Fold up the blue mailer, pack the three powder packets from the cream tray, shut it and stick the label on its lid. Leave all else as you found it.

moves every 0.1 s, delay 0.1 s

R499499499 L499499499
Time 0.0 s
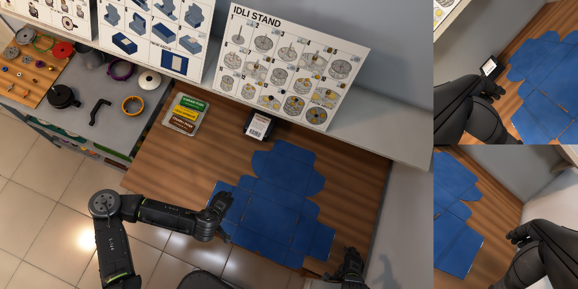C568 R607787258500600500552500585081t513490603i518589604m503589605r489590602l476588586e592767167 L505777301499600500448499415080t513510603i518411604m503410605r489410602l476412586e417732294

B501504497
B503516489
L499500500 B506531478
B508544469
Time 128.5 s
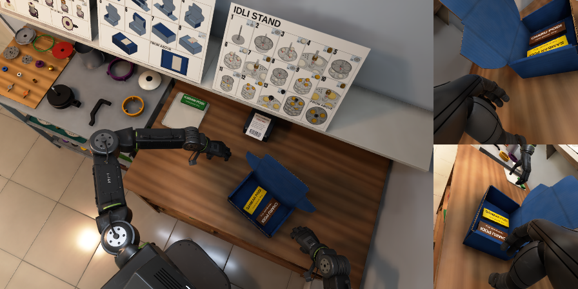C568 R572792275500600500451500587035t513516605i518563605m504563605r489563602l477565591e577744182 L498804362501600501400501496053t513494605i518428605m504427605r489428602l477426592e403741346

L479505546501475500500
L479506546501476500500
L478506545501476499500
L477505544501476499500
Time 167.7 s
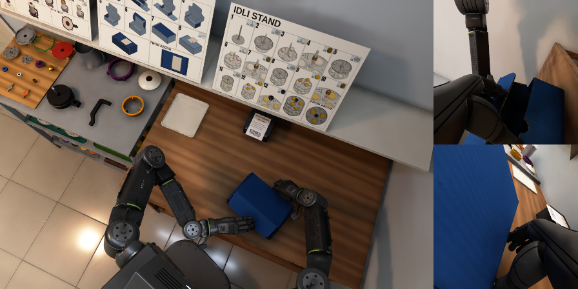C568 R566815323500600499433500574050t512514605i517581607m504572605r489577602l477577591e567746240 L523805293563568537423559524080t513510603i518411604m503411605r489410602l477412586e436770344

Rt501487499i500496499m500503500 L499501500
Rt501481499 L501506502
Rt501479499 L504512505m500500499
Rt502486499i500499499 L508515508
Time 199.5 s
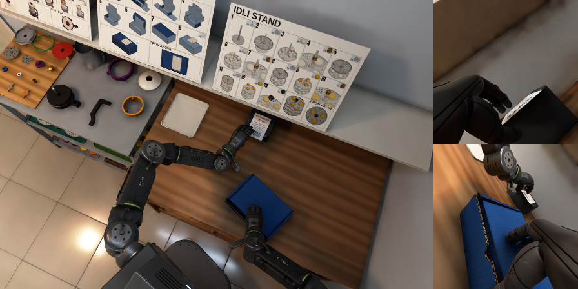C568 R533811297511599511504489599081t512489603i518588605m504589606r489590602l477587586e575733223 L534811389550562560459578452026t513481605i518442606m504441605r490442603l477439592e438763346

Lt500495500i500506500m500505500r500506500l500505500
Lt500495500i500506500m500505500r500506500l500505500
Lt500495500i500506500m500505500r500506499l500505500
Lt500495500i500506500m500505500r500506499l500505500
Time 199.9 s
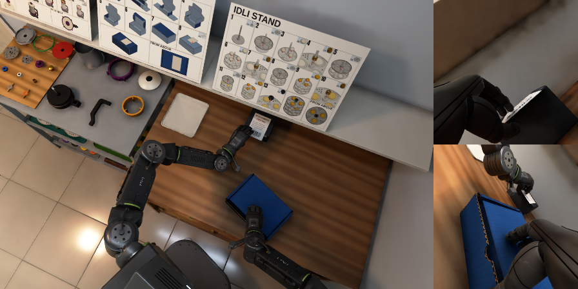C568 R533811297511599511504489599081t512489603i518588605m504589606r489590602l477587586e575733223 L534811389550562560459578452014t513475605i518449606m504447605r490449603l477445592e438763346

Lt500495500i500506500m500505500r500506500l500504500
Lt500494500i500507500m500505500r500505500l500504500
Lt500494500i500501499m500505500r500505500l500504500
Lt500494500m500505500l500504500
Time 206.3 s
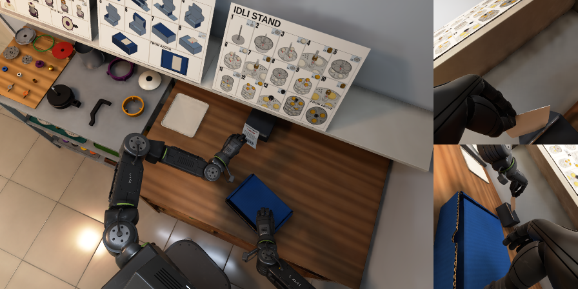C568 R546799293524591534481470593057t512504605i517575606m504573606r489576602l477573592e579732200 L527791373550563560459578452000t512466604i518458605m503453605r489461602l477459592e426752349

R530496492512490489500t500509500i500490500m500493500r500488500l500496499 L494479478500506500500
R527499495508493492500t500509500i500490500m500488500r500488500l499494499 L491482468500511500500
R525501499505495495500t500509500i500489500m500488500r500494500 L490484458500516500500
R523502503t500510500i500493500r500495500l499493499 L489488450500521500500
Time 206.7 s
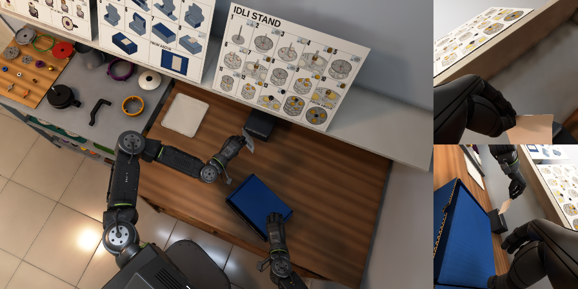C568 R556798292530582548467462586036t512515605i517564606m504564606r489563602l477565592e579737189 L525785365554563556456578456000t512466604i518458605m503453605r489461602l477459592e420749349

R522504505t500506499i500493499m500493499r500493500l500491499 L489490444500524499500
R522504506t500506499i500493499m500494499r500490500l500490500 L489492441500525499500
R522505506t500505500m500495500r500495500l500495500 L491492440500525499500e481496497
R520504505t500504500i500495500m500496500r500494500l500495500 L495494440500523500500e491495499
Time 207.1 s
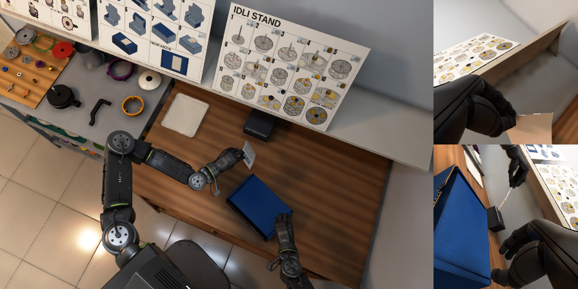C568 R563799294530581550465461585019t512523604i517554605m504554605r489554602l477555592e579739188 L522781347567562541446578468000t512466604i518458605m503453605r489461602l477459592e412748348

R517504504t500503500i500496500m500496500r500494500l500495500 L501496441500521500500
R513502503t500505500i500496500m500495500 L511499442500516500500
R509502502t500505500i500496500m500495500r500494500l500495500 L521501443500512500500t502494498m500501500
R505501500t500505500i500496500m500495500r500494500l500494500 L533502444500508500500
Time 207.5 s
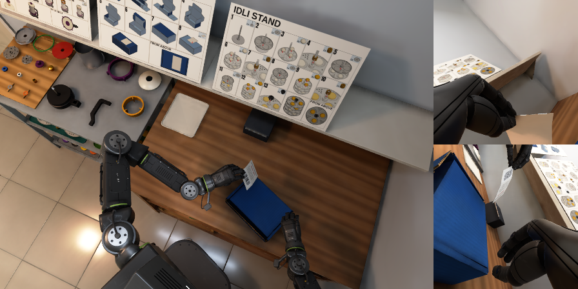C568 R569800295530581550465461585009t513528605i517549605m504549605r489548602l476550592e579740189 L523780328574562526441578481000t512466604i518458605m503453605r489461602l477459592e417748349

Rt500505500i500496500m500495500r500495500 L542502446
Rt500505500i500495500m500495500 L547503446
Rt500505500i500495500 L545503448e577514488
Rt500504499i500498500m500499500 L532502461
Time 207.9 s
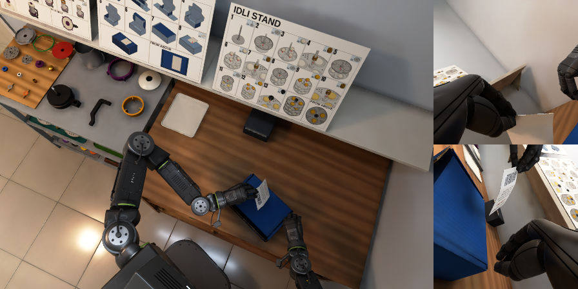C568 R570801295530581550465461585000t513533605i517544606m504543605r489543602l476544592e579740189 L537781311575562522440578484000t512466604i518458605m503453605r489461602l477459592e440753348

Rt501509497i500495498m500498499
Rt501513495i499492497m500496498
Rt502515494i499493497m500495498
hold
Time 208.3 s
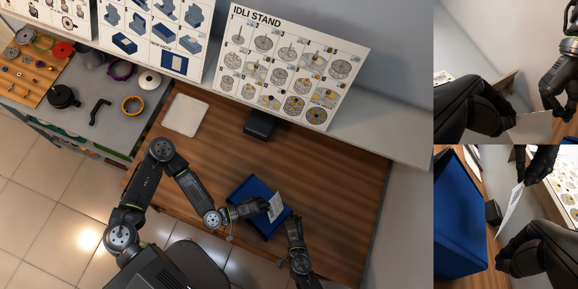C568 R570801295530581550465461585000t511535604i517541605m504542605r489543602l476544592e579740188 L543782303575562522440578484000t512466604i518458605m503453605r489461602l477459592e448755346

Rt503513495m500497499 L499499500
Ri500495498
Rt503512496
L498499500
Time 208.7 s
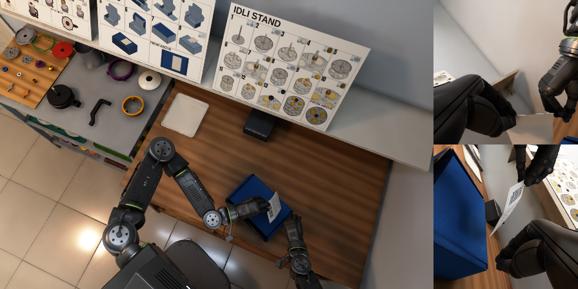C568 R570801295530581550465461585000t511536604i517541605m503541605r489543602l476544592e579740188 L543782303575562522440578484000t512466604i518458605m503453605r489461602l477459592e448754346

hold
Rt502510497i500496499m500498499
Rt502509497
Ri500497499m500499499
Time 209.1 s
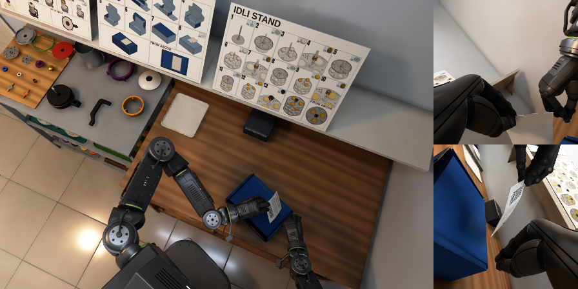C568 R570801295530581550465461585000t511536605i518541605m503541605r489543602l476544592e579740188 L543782303575562522440578484000t512466604i518458605m503453605r489461602l477459592e448754346

Rt502508498
Ri499497499
hold
Rt502506498i499498499m501499500
Ri500497499
hold
hold
Rm500498499
Rt501507498
hold
hold
Rt501505498
hold
hold
Rt502508497i499496498
Rt502510497i499495498m500498499
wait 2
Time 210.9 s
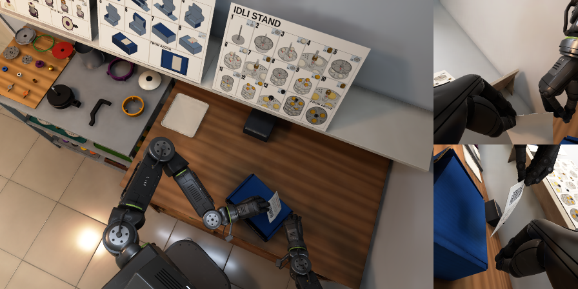C568 R570801295530581550465461585000t511535605i518541605m503542605r489543602l476544592e579740188 L543782303575562522440578484000t512466604i518458605m503453605r489461602l477459592e448754346

Rt502507498i500497499
Rt502506498i500498499m500499499
Rt502505498
Rt502506498
Rt502508497i499497499m500498499
Rt502510497i499496499
Rt502511496m500497499 Lt503494498
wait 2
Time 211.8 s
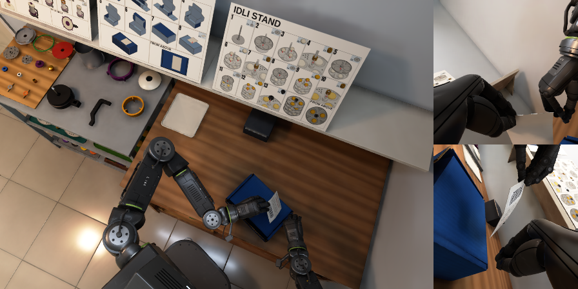C568 R570801295530581550465461585000t511537604i517543606m503542605r489543602l476544592e579740188 L543782303575562522440578484000t512466604i518458605m503453605r489461602l477459592e448754346

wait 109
L499504500
L499509501
L500513501
L499515501
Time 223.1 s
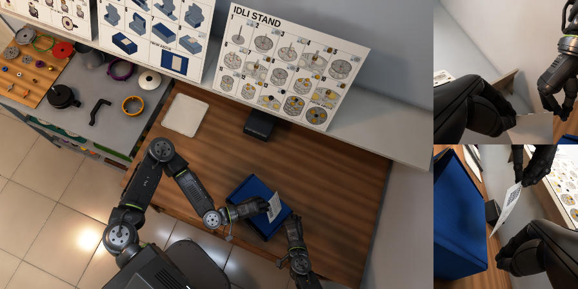C568 R570801295530581550465461585000t511537604i517543606m503542605r489543602l476544592e579740188 L543784303575562522440578484000t512466604i518458605m503453605r489461602l477459592e448756346

L494516500499500501500
L487517500499500502500
L483518500499500503500
L482520501499500503500
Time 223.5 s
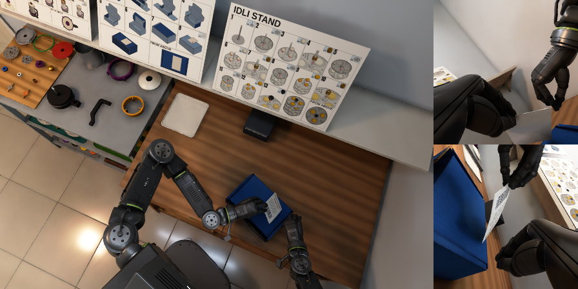C568 R570801295530581550465461585000t511537604i517543606m503542605r489543602l476544592e579740188 L541790304574564521438577483000t512466604i518458605m503453605r489461602l477459592e445759346

R498499502 L483520501499500503500t501494498m501502499
R496499504 L485520500499500503500
R492500510 L488517499
R488501516 L491514499500500502500
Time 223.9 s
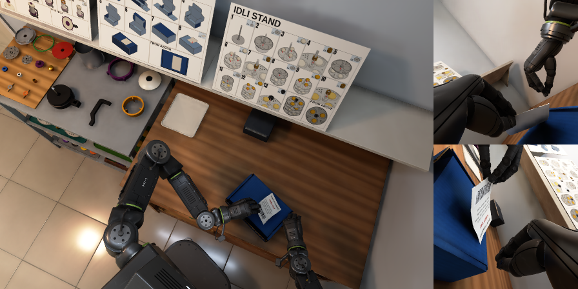C568 R569801296530581550465461585000t511537604i517543606m503542605r489543602l476544592e579740190 L536796304572566521436575482000t512466604i518458605m504454605r489461602l477459592e442762346

R486502521 L493512500500500502500
R484502523 L494512501
R483502523e501502528 L494511501499500502500
R482503522e500501529 L494512500
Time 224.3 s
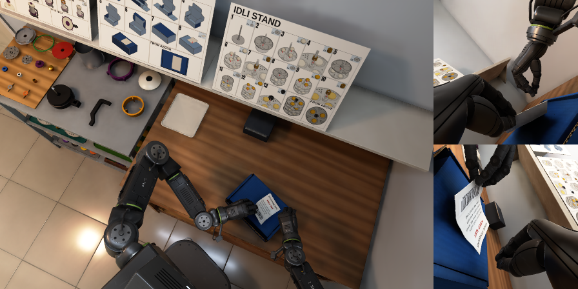C568 R565802304530581550465461585000t511537604i517543606m503542605r489543602l476544592e579741198 L534800304571568521435574482000t512466604i518458605m504454605r489461602l477459592e440763345

R482504521 L494513499499500502500e494510498
R483506520 L495515500e492513497
R483507519 L495515500500500502500
R483508518 L495515500500500502500
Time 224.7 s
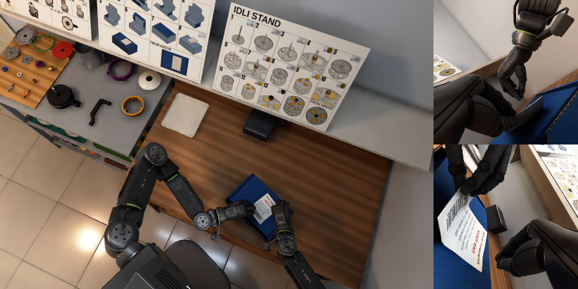C568 R559804311530581550465461585000t511537604i517543606m503542605r489543602l476544592e579742207 L532805304569569520433572481000t512466604i518458605m504454605r489461602l477459592e438767345

R487505512 L496511500
hold
R497500502 Lt502494498m499501500
hold
